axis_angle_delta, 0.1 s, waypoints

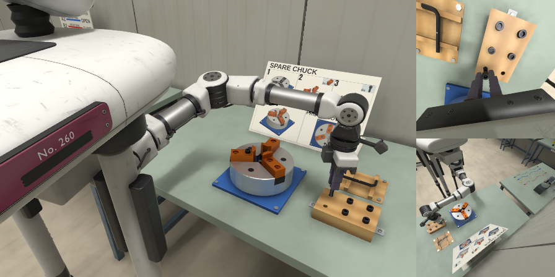R 534 -489 935, -1 0 -100, -97 -25 1, 15. Base. Camera -150 -406 1463, 79 33 -52, 36 -93 -4

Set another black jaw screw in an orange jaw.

position: 0.1 0.7 4.0; rotation: 0.08 -0.85 0.53 0.9; gripper: 0.0
base: 0.0 0.0 0.0
